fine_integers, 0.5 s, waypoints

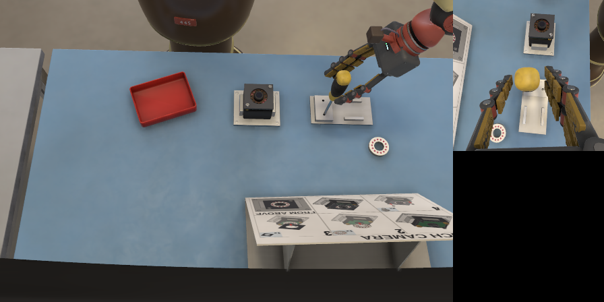R 420 403 169, 12 -51 -85, -97 -24 0, 56. Base. Camera 934 202 1029, -35 -3 -94, -13 99 1
41967,40320,16888,21572,-16875,6039,5553,0,0,0

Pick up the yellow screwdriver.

42039,40046,16717,24441,-19197,496,5553,56,-41,1
